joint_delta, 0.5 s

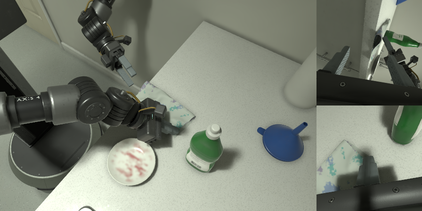R joints 89 -13 -114 55 -31 -15 -58, 700 172 18, 59 43 -68, 60 -80 2, 0. L joints 43 59 -107 136 66 -40 -62, 474 255 10, 91 -26 -31, 30 -8 95, 77. Torso joints 738. Camera 824 -94 651, -29 42 -86, 82 57 1

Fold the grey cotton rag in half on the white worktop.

R499497501499499499501514 L500500500500499500501500
